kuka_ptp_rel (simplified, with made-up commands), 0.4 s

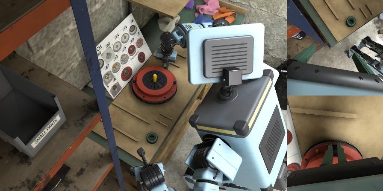R joints 133 40 -92 98 -82 93 -51, 539 -199 71, 0 0 -100, -95 -32 0, 14. L joints 149 115 -79 138 119 -93 -16, 289 398 154, 33 -35 -88, -72 -70 0, 110. Torso joints 302. Base. Camera 89 724 1237, 31 -48 -82, -84 -55 0

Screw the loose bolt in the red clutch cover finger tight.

R: PTP_REL {A1 2.59, A2 0.20, A3 -2.57, A4 0.79, A5 1.55, A6 -1.26, A7 30.56}
R: GRIP(0.0)
L: PTP_REL {A1 -0.45, A2 -0.31, A3 1.06, A4 -0.29, A5 0.51, A6 -0.14, A7 0.16}
SET_torso({t1 -3.6})
